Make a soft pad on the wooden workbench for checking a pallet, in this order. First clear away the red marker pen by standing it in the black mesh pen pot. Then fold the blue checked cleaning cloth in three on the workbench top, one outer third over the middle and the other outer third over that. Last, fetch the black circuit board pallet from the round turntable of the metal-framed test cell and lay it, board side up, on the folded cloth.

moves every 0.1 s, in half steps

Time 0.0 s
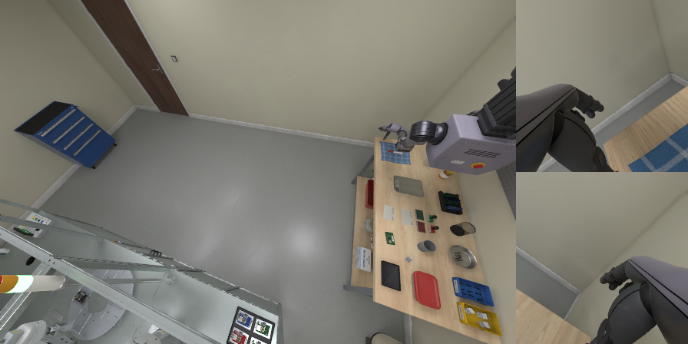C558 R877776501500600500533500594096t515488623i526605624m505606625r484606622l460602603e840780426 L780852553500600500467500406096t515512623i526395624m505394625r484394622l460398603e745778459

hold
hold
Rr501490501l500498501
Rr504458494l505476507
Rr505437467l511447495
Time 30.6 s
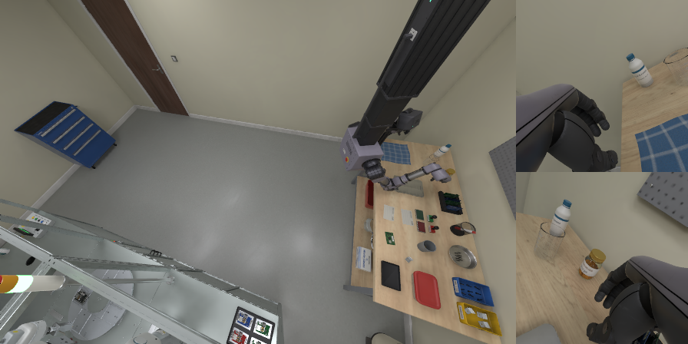C558 R818839415512599511597486522029t515524625i522569625m505569625r489541566l473537559e738854416 L805833536531595500405531499029t515475625i522431625m505432625r487430622l467431609e727862523

R500500500
hold
hold
B497504498
B492510495
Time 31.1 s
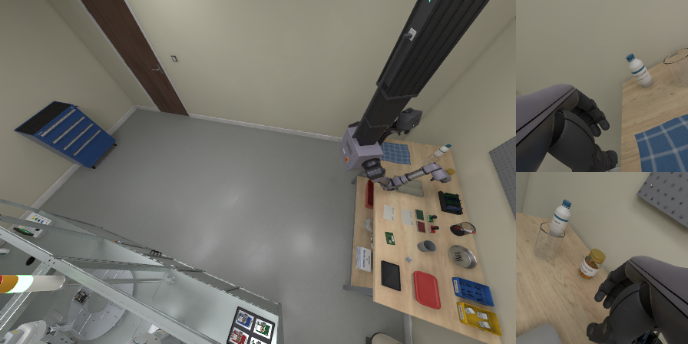C558 R817838415512599511597486521029t515524625i522569625m505569625r489541566l473537559e737854416 L805833536531595500405531499029t515475625i522431625m505432625r487430622l467431609e726862523

B486518492
B481525489
B476531486
B471538483
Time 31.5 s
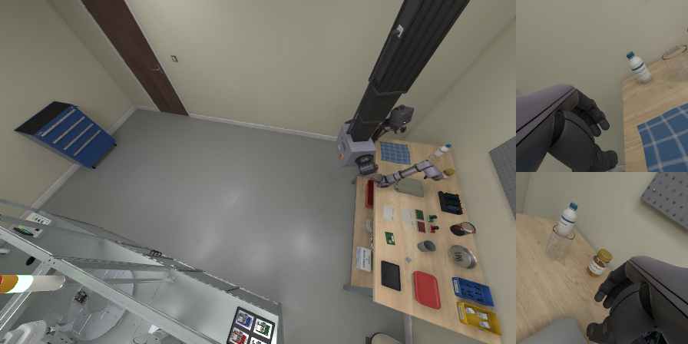C558 R808838420512599510597486518029t515524625i522569625m505569625r489541566l473537559e728854424 L799833541531595499405531502029t515475625i522431625m505432625r487430622l467431609e720862531

B468543480
B465547478
B462551477
B460553476
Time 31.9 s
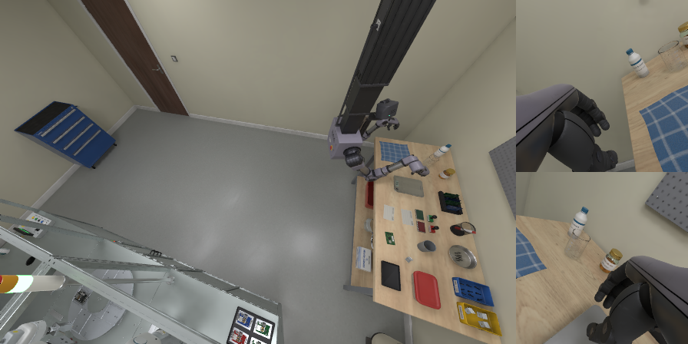C558 R787838433513599509598486511029t515524625i522569625m505569625r489541566l473537559e710854441 L787833555530595497405531509029t515475625i522431625m505432625r487430622l467431609e709862548

B459555475
R499502503 B460555475
B460555475
B460554476
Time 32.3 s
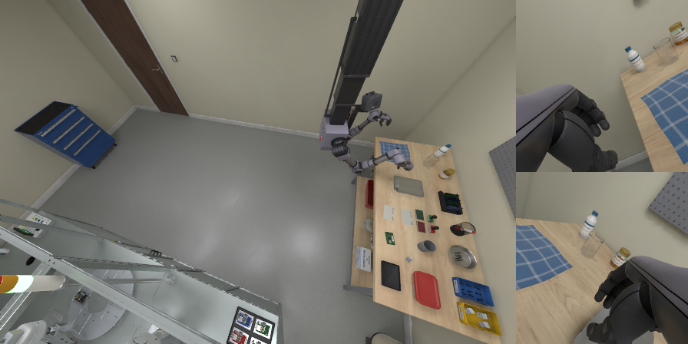C558 R766839449514599509599486504029t515524625i522569625m505569625r489541566l473537559e690854462 L775833570530595494406531516029t515475625i522431625m505432625r487430622l467431609e697862569

B462550477
B464547478
B468543480
B471538483
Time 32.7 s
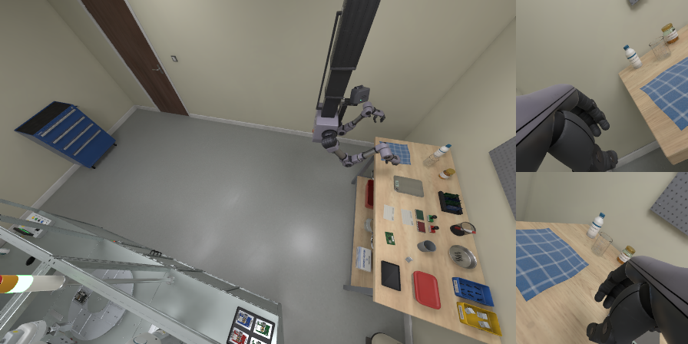C558 R749839463514599508599486497029t515524625i522569625m505569625r489541566l473537559e673854482 L767833584530595492407531522029t515475625i522431625m505432625r487430622l467431609e688862588

B476533485
B480526488
B485519491
B491512495
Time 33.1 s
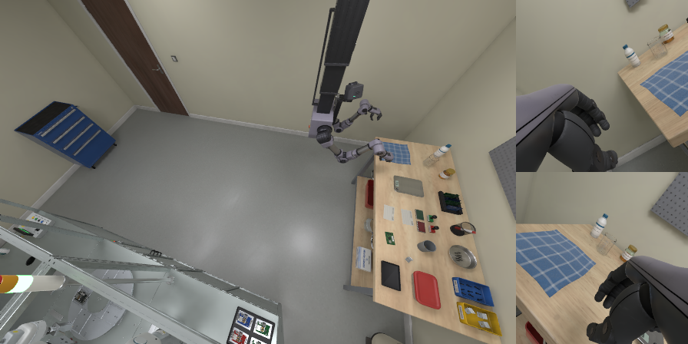C558 R741839471514599507599486494029t515524625i522569625m505569625r489541566l473537559e665854494 L762833591529595491408531526029t515475625i522431625m505432625r487430622l467431609e684862599

hold
hold
hold
hold
